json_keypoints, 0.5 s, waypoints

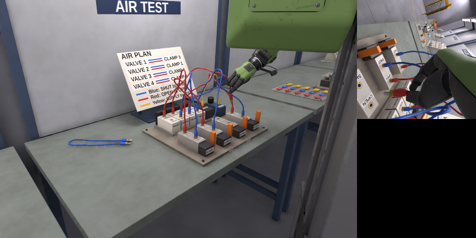R 226 -582 1055, 60 1 -80, 18 97 15, 0, tips 20 38 125, 21 56 125, 6 32 90, -11 41 109. Base. Camera 38 475 1361, 35 -85 -39, -92 -39 0
{"arm": {"points": [153.6, -582.4, 1150.6, 223.8, -591.3, 1053.1, 227.5, -571.8, 1056.1], "thumb": [20.1, 38.2, 124.5], "index": [21.3, 56.5, 125.2], "middle": [5.6, 32.4, 89.9], "ring": [-10.5, 41.0, 109.1]}, "base": [0.0, 0.0, 0.000]}

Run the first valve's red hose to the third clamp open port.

{"arm": {"points": [152.0, -579.1, 1145.7, 223.8, -589.4, 1049.6, 227.7, -569.5, 1052.5], "thumb": [20.1, 45.0, 122.7], "index": [20.7, 49.3, 122.4], "middle": [5.6, 33.2, 91.3], "ring": [-10.4, 40.1, 109.1]}}
